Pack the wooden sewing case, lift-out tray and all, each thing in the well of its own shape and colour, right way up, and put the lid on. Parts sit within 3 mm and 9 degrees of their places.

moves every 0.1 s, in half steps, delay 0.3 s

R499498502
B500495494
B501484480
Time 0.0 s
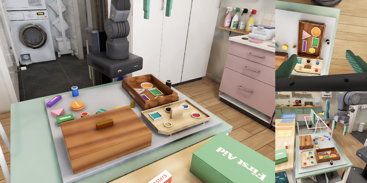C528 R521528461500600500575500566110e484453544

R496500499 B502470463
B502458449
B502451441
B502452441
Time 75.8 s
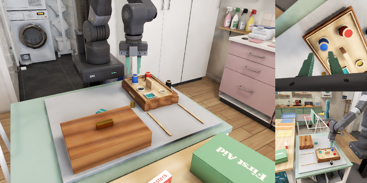C528 R497582447500600500600500499037e470459509

R452498413500528500500
R452500413498528500500
R453502415498526500500
R453506417499526502500
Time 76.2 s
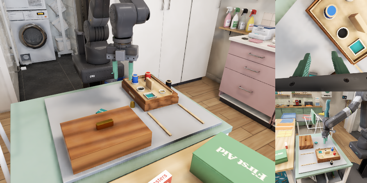C528 R488581428501600501598499481046e468463499

R453510419498524500500
R463518433500518500500
R471524449500510500500
R485524471498506500500
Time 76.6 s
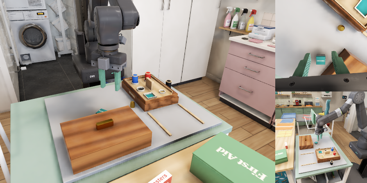C528 R477582409500600500592500461046e466469486

R494522491
R498512500
hold
hold
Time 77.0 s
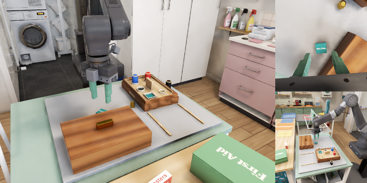C528 R472587399500600500589500454046e465476476

hold
hold
hold
R503498503
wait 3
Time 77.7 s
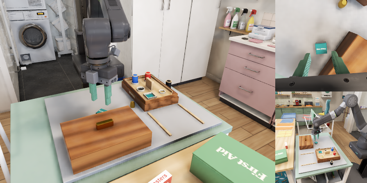C528 R472588399500600500589500454046e465477475

R500514500
R500532500
R500544502
R499548502
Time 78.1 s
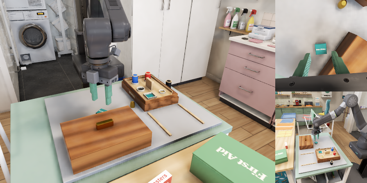C528 R472589400500600500589500454046e465476475

R499542502
R500528502
R500512502
hold
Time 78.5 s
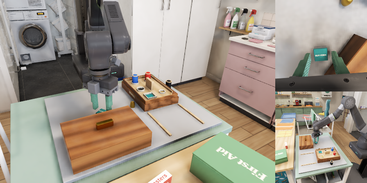C528 R472599399500600500589500454046e466480471

hold
R500498502500500500478
hold
hold
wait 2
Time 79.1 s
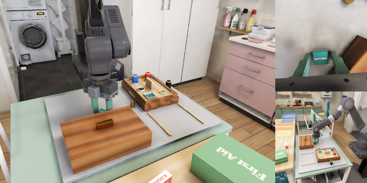C528 R472601399500600500589500454046e467482470

hold
R499496502
R499480502500500500493
R503462503500500500504
R522446513500510500500
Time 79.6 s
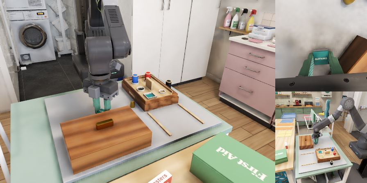C528 R472602399500600500589500454031e467482470

R543438525500520500500
R563450538500530500500
R575470546500536500500
R582488548500538500500
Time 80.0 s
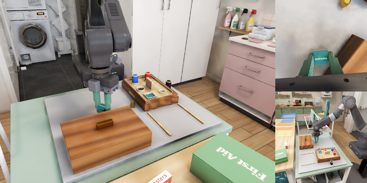C528 R474594400500600500588500452031e467479473

R584494548500538500500
R584496550500538500500
R582498548500536498500
R574500544500532498500
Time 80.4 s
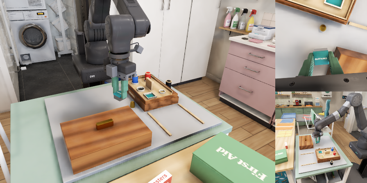C528 R490587409500600500572500431031e473474482

R565500540502526500500
R548500529502516500500
R531500519
R515498511500502498500
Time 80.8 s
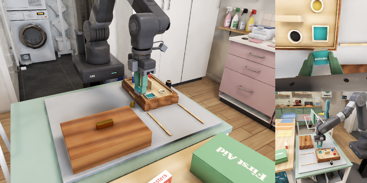C528 R508587419500600499551500414031e480472489

hold
hold
hold
hold
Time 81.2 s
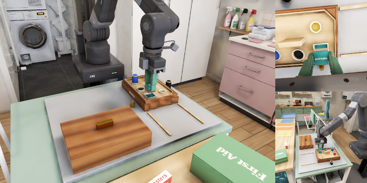C528 R515587424500600500545500411031e484472491

hold
R498500500
hold
R498498500
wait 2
R499508502
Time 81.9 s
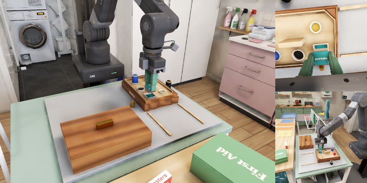C528 R515587424500600500545500411031e484472491

R500516502
R500520502
R499518502
R499516502
R500512500
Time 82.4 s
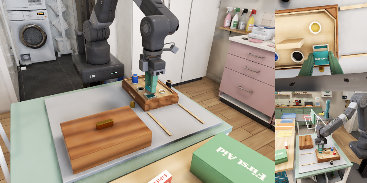C528 R516590424500600500545500411031e484473490

R500508500
R499504502500500500514
R499500502500500500507
hold
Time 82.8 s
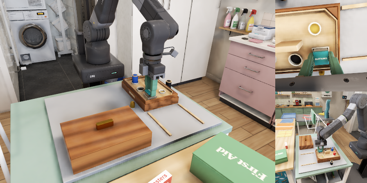C528 R516593424500600500545500411031e486475489

hold
R498496500
R498484500
R496472501500498500500
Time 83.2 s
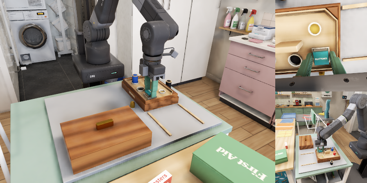C528 R516594424500600500545500411038e486475488

R485466497500492500500
R469468489500486500500
R450478481500478500500
R439490476500474500495
